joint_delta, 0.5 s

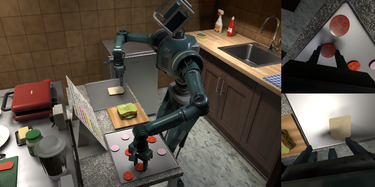R joints 89 39 -91 115 -91 89 71, 392 -119 132, 0 0 -100, 10 -100 0, 110. L joints 52 78 -67 76 -94 74 -145, 410 560 16, 0 0 -100, 61 -80 0, 46. Torso joints 455. Base. Camera 601 1332 915, -21 -83 -52, -97 24 0

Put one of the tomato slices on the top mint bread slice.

R500500500500500500500500 L524522518599489550589499 B500500500
